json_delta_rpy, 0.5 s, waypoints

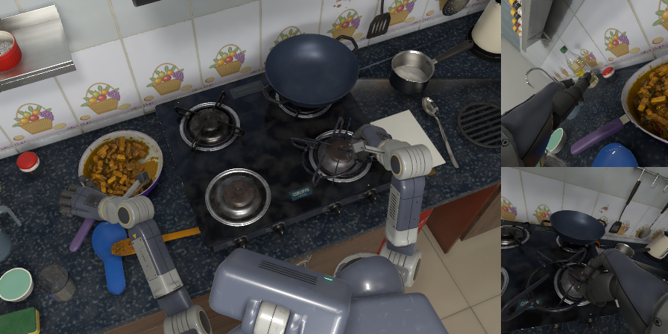R 444 -397 264, 26 30 -92, 89 -45 10, 0, tips 22 40 124, 21 50 120, 5 45 116, -10 31 102, -22 42 97. L 633 275 128, 29 30 -91, -64 -65 -42, 0, tips 65 -96 80, 23 -81 105, 4 -84 111, -14 -78 106, -32 -69 91. Base. Camera -138 82 1351, 50 -18 -85, -37 -93 -2

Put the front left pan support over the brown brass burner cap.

{"right": {"position": {"x": 13.1, "y": 87.2, "z": -0.8}, "rotation": {"roll": 0.2, "pitch": -0.7, "yaw": 1.2}, "thumb": {"thumb_x": 1.9, "thumb_y": 15.9, "thumb_z": -6.2}, "index": {"index_x": -0.5, "index_y": -9.9, "index_z": -5.0}, "middle": {"middle_x": 0.0, "middle_y": 0.1, "middle_z": -0.1}, "ring": {"ring_x": -1.2, "ring_y": 10.5, "ring_z": 0.8}, "little": {"little_x": 0.4, "little_y": -0.2, "little_z": -0.1}}, "left": {"position": {"x": -0.2, "y": -0.2, "z": 0.1}, "rotation": {"roll": 0.1, "pitch": -0.1, "yaw": -0.1}, "thumb": {"thumb_x": -0.5, "thumb_y": -0.7, "thumb_z": -0.1}, "index": {"index_x": 0.0, "index_y": 0.1, "index_z": 0.0}, "middle": {"middle_x": 0.0, "middle_y": -0.1, "middle_z": -0.1}, "ring": {"ring_x": 0.0, "ring_y": 0.2, "ring_z": 0.0}, "little": {"little_x": 0.5, "little_y": -0.5, "little_z": 0.8}}, "base": {"forward": -0.1, "left": 0.0, "turn_left": 0.0}}
